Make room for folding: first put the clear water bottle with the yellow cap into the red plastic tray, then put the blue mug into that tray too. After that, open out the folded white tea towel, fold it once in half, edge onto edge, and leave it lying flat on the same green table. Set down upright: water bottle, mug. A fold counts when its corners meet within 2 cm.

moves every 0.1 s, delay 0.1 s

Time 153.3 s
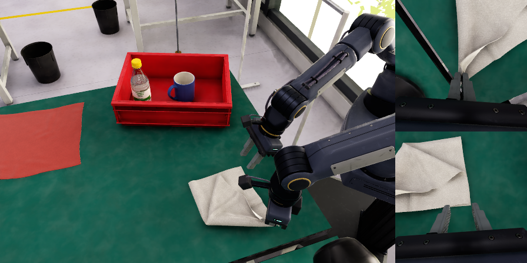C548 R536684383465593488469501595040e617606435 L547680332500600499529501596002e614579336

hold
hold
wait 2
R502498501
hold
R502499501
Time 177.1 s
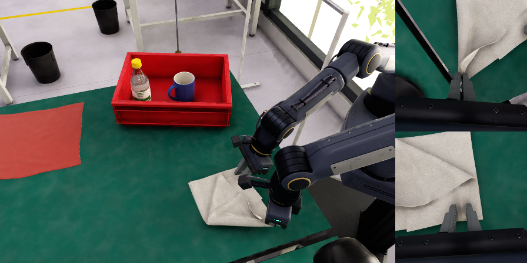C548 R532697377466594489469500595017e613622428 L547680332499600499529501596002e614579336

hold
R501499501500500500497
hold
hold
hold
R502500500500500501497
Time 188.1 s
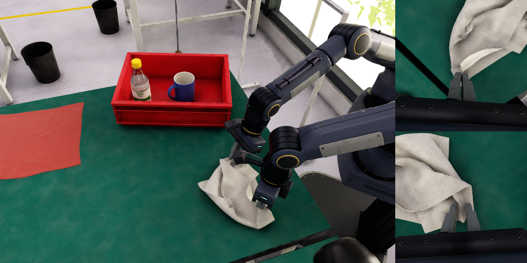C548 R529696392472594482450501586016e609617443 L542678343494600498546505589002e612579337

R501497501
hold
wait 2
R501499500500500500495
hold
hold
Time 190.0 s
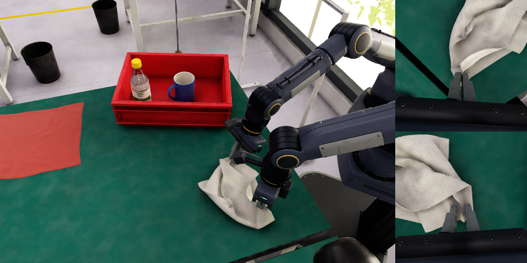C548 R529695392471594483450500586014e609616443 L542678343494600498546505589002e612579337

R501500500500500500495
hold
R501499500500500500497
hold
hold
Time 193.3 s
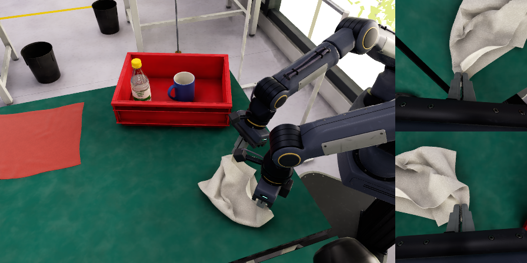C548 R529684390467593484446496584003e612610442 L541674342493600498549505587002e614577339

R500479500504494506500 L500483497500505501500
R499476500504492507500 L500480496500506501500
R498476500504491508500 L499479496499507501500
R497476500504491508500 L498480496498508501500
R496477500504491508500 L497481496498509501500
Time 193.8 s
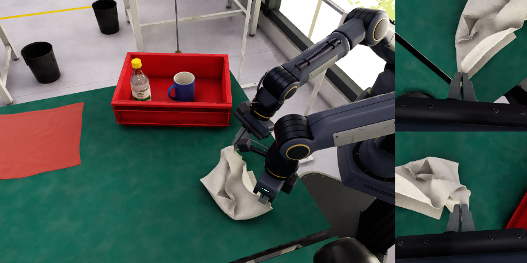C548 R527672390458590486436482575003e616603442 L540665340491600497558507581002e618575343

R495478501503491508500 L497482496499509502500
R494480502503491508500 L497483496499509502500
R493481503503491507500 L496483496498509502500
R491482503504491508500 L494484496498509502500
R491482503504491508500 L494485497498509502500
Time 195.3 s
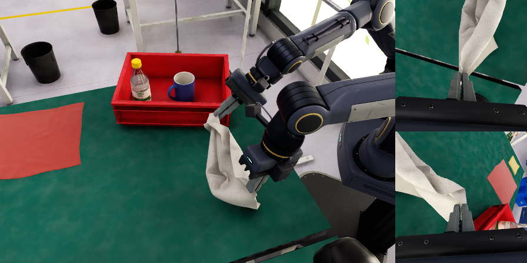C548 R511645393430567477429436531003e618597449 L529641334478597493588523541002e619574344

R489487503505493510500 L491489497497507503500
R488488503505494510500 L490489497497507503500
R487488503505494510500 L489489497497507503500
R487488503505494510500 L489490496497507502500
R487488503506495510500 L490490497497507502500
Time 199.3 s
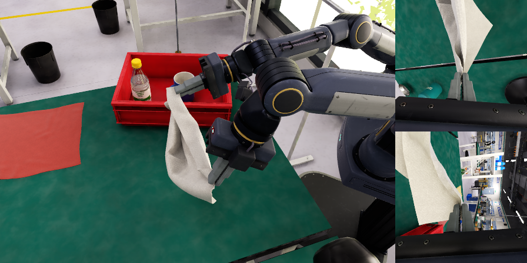C548 R485627395409528470474404492003e609612448 L507625327461591488592539494002e608581337

hold
R502499501500500500509
hold
hold
hold
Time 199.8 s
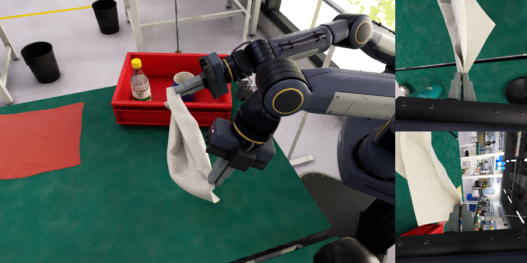C548 R485627395409528470473404492003e609612448 L507625327461591488592539494002e608581337

hold
hold
hold
hold
hold
R504500500499500500500 L502497501
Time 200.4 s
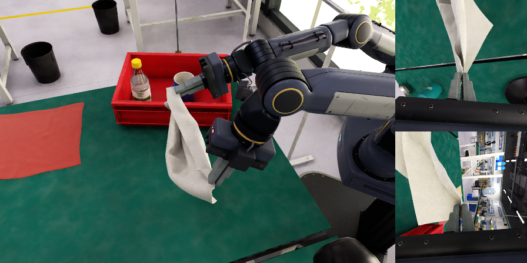C548 R485627395409528470473404492003e609612448 L507625327461591488592539494002e608581337

R505502500497501500500 L502494502
R507504500495502499500 L502492503499501501500
R508506500494502498500 L503490503
R510509500493502498509 L503488503499502502500
R511511499491503497500 L502485504498503502500
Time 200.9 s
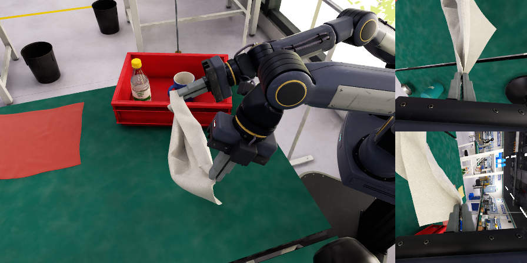C548 R488631394409527470471404502003e613607446 L508621328459590487591540492002e609580338

R512511499489504496500 L502484505498503501500
R513513499488504496500 L502482507498503502500
R513513498488504496500 L503482507498503502500
R514513497487504496500 L504482507498503502500
R513512497487504496500 L503483507498503502500
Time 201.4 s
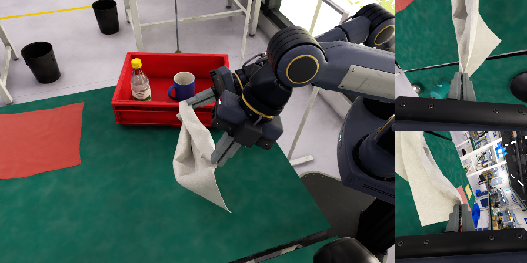C548 R494638393409528470465410525003e620602436 L508612332456589486589542486002e611578340

R513512496487504496500 L502483508497503502500
R512511496487504496500 L502484509497503501500
R512510496488504496500 L502485509498503501500
R512510495488504496500 L502486509498503501500
R511509494487504496500 L503486509497503501500
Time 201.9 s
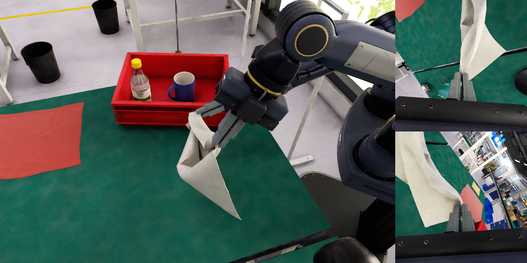C548 R500645391409528470461422549003e626602426 L509604336453587485588543478002e611577341

R511508494487504496500 L503486510497504502500
R512507493487504496500 L503487511498504502500
R512507492487504496500 L503488512498503501500
R511507492488504496500 L502488513497503501500
R511507492488503496500 L502488513497504501500
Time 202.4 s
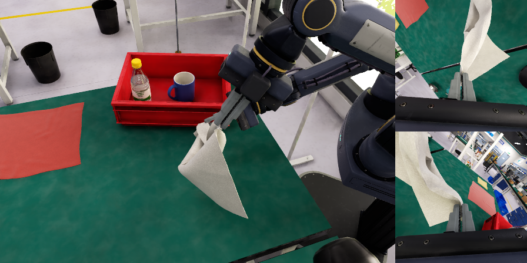C548 R506649387409528471460440569003e631603419 L509598342450585484585544471002e611576343

R511507491487503496500 L502488513497504501500
R511507490488504496500 L502489514498504501500
R511506488487504496500 L501490514497504501500
R512506488487504496500 L502489515497504501500
R511506489488504496500 L502489515497504501500
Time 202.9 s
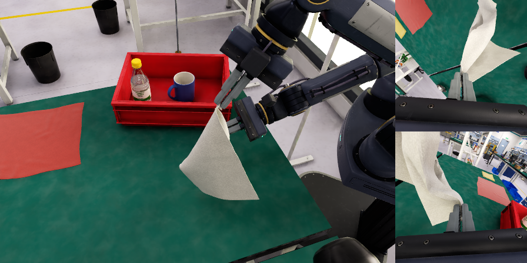C548 R511654381409528470461463584003e635605413 L509592350448584483582543462002e609576345

R511505488488504496500 L502490516497504501500
R511504488487504496500 L501491516497504500500
R510503488488503496500 L501492515497503500500
R508503490490503496500 L501494513498503501500
R507502491492502497500 L501495512498503501500
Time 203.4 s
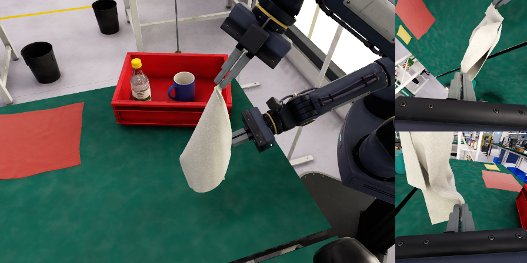C548 R516656374409529470465486593003e639607409 L509588357446582483579542455002e606577346

R506501493494502498500 L502495510
R505501495495502498500 L502496508499502500500
R504500496496501499500 L502497505
R503499498 L502498503
hold
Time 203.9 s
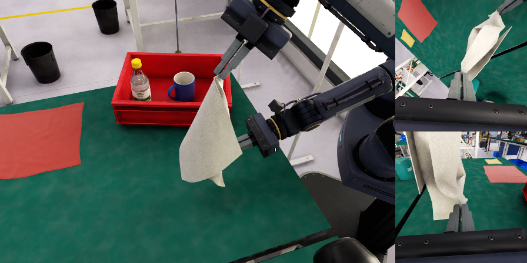C548 R518657371409529470467494594003e641608407 L509587361445582483577541452002e605577347

hold
hold
hold
hold
R500498501
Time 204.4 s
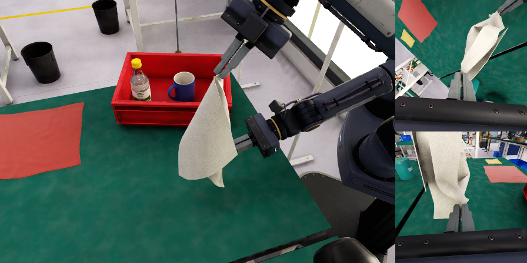C548 R518657372409529470467494594003e641608407 L509587361445582483577541452002e605577347

L502498501
hold
hold
hold
hold
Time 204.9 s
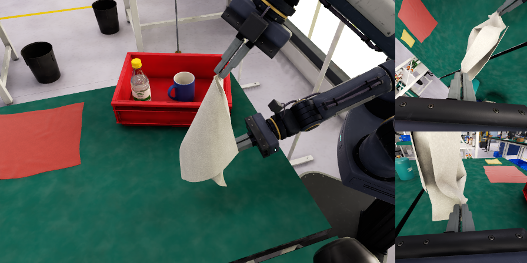C548 R518657372409529470467494594003e640608407 L509587361445582483577541452002e605577347

hold
hold
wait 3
R501499501500500500514
R501499501500500500512
hold
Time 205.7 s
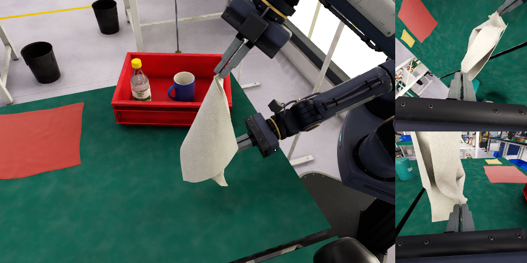C548 R517657372409529470467494594003e640608407 L509587361445582483577541452002e605577347

R502499500
hold
hold
R501499501500500500530
hold
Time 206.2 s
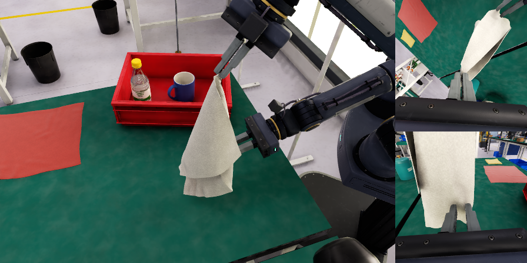C548 R518657372409529470467494594015e640608407 L509587361445582483577541452002e605577347

hold
hold
hold
hold
hold
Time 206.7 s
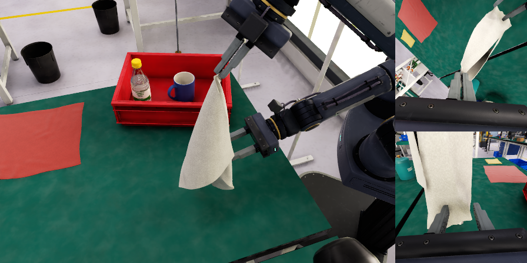C548 R517657372409529470467494594045e640608407 L509587361445582483577541452002e605577347

hold
hold
hold
hold
hold
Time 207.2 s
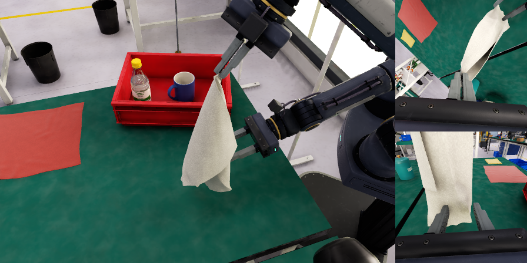C548 R517657372409529470467494594045e640608407 L509587361445582483577541452002e605577347

hold
hold
hold
hold
hold
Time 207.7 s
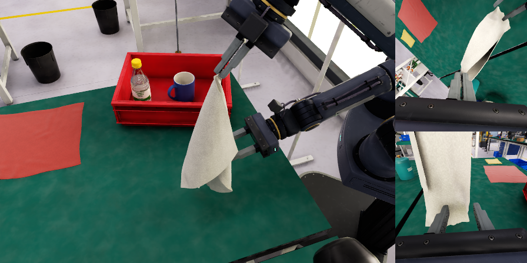C548 R517657372409529470467494594045e640608407 L509587361445582483577541452002e605577347

hold
hold
hold
hold
hold
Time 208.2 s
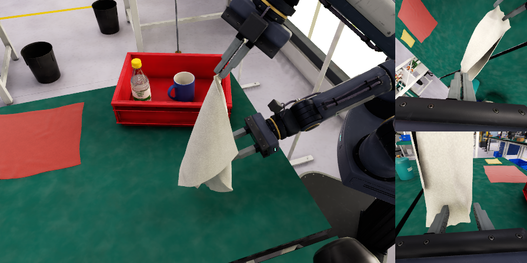C548 R517657372409529470467494594045e640608407 L509587361445582483577541452002e605577347

hold
hold
hold
hold
hold
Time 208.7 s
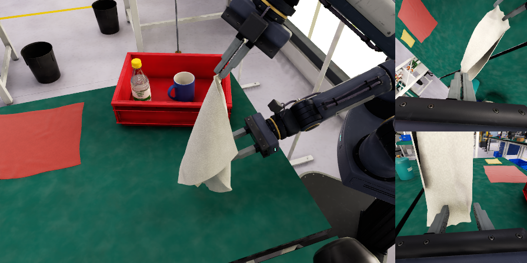C548 R517657372409529470467494594045e640608407 L509587361445582483577541452002e605577347

hold
hold
hold
hold
hold
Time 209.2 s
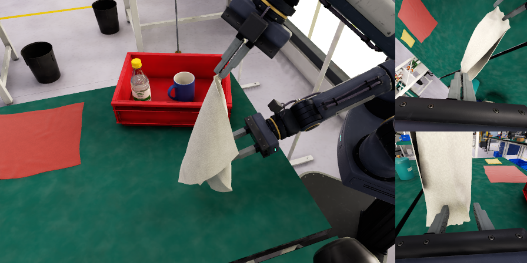C548 R517657372409529470467494594045e640608407 L509587361445582483577541452002e605577347

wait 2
R503499501 L502499500500501500500
R505500501500499500500 L502498501500502500500
R508500502500498500500 L502498501499503500500
R509502504499497500500 L501499501499504500500
R511502505499495500500 L501499501500505501500
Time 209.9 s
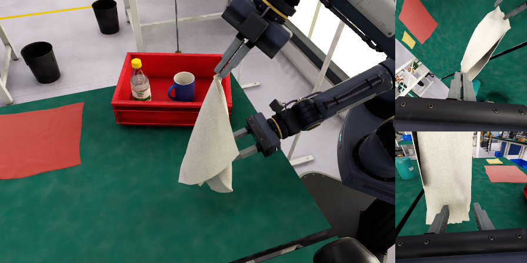C548 R520658372410529468465494594045e640605409 L509587361445582484576541449002e605577347

R512503505500494500500 L501498501500507501500
R513502505500494500500 L502498500500508500500
R513502505499493500500 L502499500500508500500
R513503506499492500500 L501498500500509500500e501502494
R513502506499491500500 L502498501500510500500
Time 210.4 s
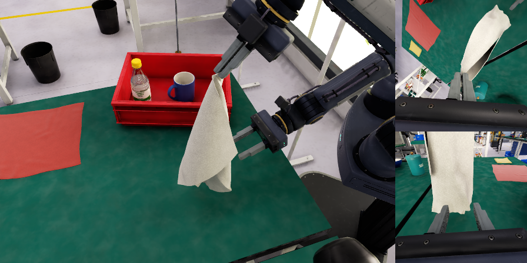C548 R526660375414529457454495589045e636596420 L509586361443582492567541439002e608577345

R513501504499491500500 L502499500500511500500
R511500503499491500500 L502499501500511500500
R508500502499490500500e486496525 L502498501500511500500
R505500502499490500500 L501498501500511500500
R503499502499490500500 L501499500500511500500
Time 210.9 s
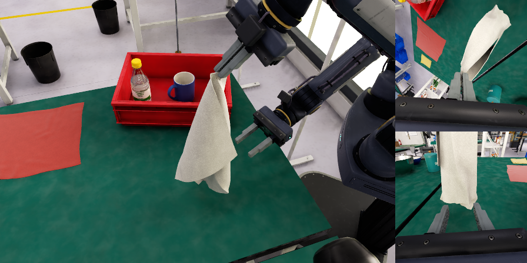C548 R531661377423528442439497579045e630592434 L509586361443582504553541426002e608578343

R502499501499490499500 L502500501500512500500
R501499501499490500500 L502499501500512500500
R501499500499491500500 L502499500500511500500
R501499500499491500500 L502499500500510500500
R501499500499491500500 L502499501500510500500
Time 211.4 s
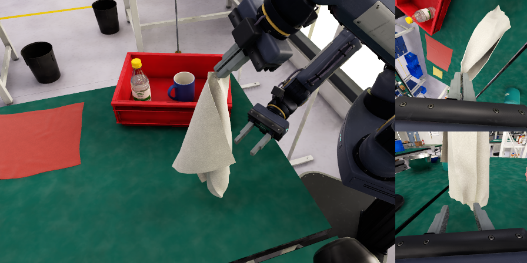C548 R531661377435527429426498567045e622594447 L509586361445582516536541416002e607580340

R502499501499492500500 L502499501500510500500
R502499501499492500500 L502499500500509500500
R502499501499493500500 L503499501500508500500
R502500501499494500500 L502499501500507500500
R502500500500495500500 L502499501500506500500
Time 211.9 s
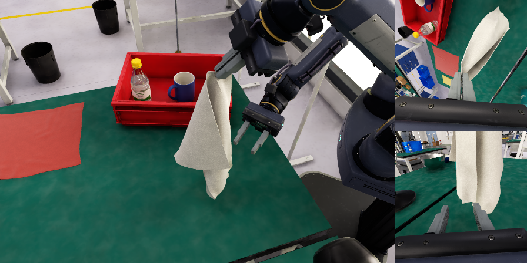C548 R531660377446526420417500556045e617597454 L509586361449582526522541411002e604582339

R501500501500496500500 L502499501500504500500
R501499501500497500500 L502499501500503501500e494506496
hold
L502499500500501500500
hold
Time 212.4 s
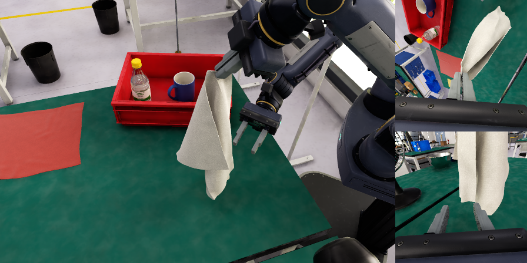C548 R531661377450526417414500551045e616598454 L509586361450582529516541410002e602584337

hold
hold
hold
hold
hold
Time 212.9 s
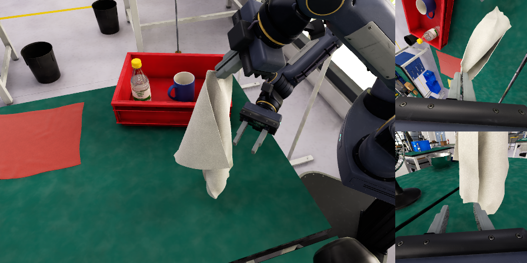C548 R531661377450526417414500551045e616598454 L509586362451582529516541410002e601584337

hold
hold
hold
hold
hold
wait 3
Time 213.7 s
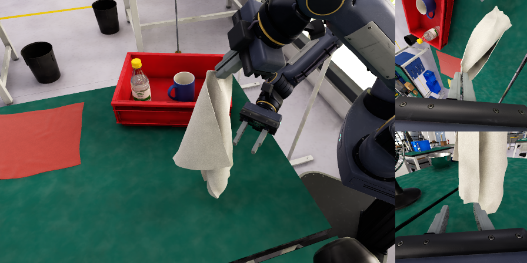C548 R531661377450526417414500551045e616598454 L509586362451582529516541410002e601584337

hold
hold
hold
hold
hold
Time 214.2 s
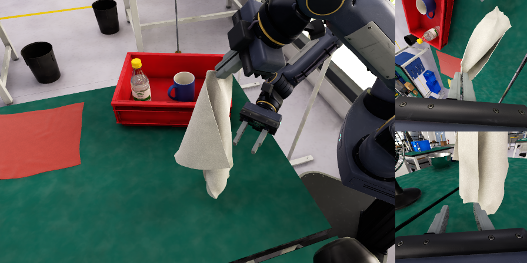C548 R531661377450526417414500551045e616598454 L509586362451582529516541410002e601584337

hold
hold
hold
hold
hold
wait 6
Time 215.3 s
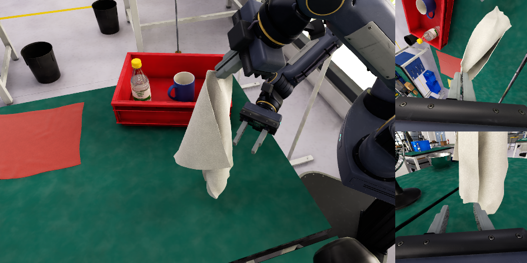C548 R531661377450526417414500551045e616598454 L509586362451582529516541410002e601584337

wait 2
R502498501500499500509
L503499501
R503497503499498500500 L504498501
R505497504499497500500 L505497501
R505496505500496500500 L507497502
